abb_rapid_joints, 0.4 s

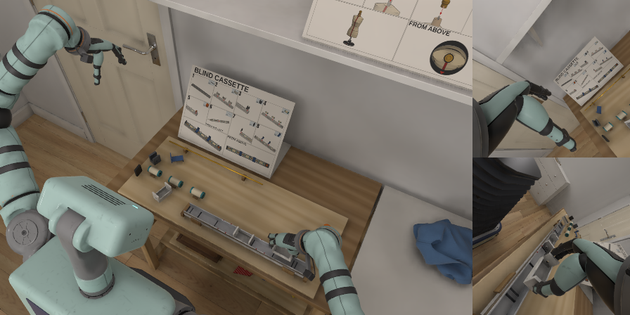R joints 39 81 -30 114 129 -72 -40, 440 -265 106, 16 0 -99, 0 100 0, 56, tips 13 7 105, 18 75 106, 4 75 105. L joints 127 84 -66 88 139 -123 77, 484 309 505, 0 0 -100, -100 0 0, 81, tips 13 10 103, 18 -89 104, 3 -90 105. Torso joints 206. Base. Camera -36 -375 1128, 54 31 -78, 50 -87 0
T_ROB_R: MoveAbsJ [38.8,80.8,-29.7,113.6,129.1,-72.3,-40.3], vmax, fine, tool0;
T_ROB_R: g_MoveTo 55.5;
T_ROB_R: Set_thumb [12.6,7.0,104.5];
T_ROB_R: Set_index [17.7,75.0,106.0];
T_ROB_R: Set_middle [3.6,75.3,105.2];
T_ROB_L: MoveAbsJ [127.2,84.2,-66.4,87.9,139.0,-123.1,77.1], vmax, fine, tool0;
T_ROB_L: g_MoveTo 80.6;
T_ROB_L: Set_thumb [12.7,10.3,103.3];
T_ROB_L: Set_index [17.8,-89.0,104.3];
T_ROB_L: Set_middle [3.4,-89.5,105.2];
Set_torso [205.9];
Set_base [0.0,0.0,0.0];

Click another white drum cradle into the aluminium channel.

T_ROB_R: MoveAbsJ [38.7,80.6,-29.9,113.4,129.6,-72.9,-40.9], vmax, fine, tool0;
T_ROB_R: g_MoveTo 40.6;
T_ROB_R: Set_thumb [13.8,36.4,99.0];
T_ROB_R: Set_index [17.4,57.7,104.9];
T_ROB_R: Set_middle [3.7,62.8,103.3];
Set_base [-0.1,0.0,0.0];
